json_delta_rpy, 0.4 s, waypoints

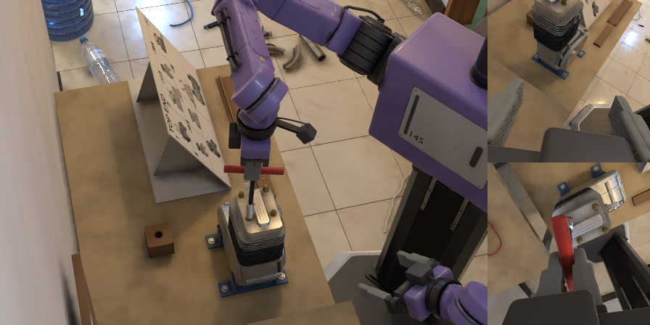R 436 -228 458, 0 0 -100, -76 -65 0, 13. L 395 63 365, -10 -80 -59, -99 13 0, 94. Base. Camera 1100 268 1592, -47 -37 -80, -66 75 5

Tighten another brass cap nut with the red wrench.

{"right": {"position": {"x": 0.3, "y": 3.6, "z": -0.1}, "rotation": {"roll": 0.1, "pitch": 0.1, "yaw": 33.5}, "grip": 0.12}, "left": {"position": {"x": -0.1, "y": 0.0, "z": 0.0}}}
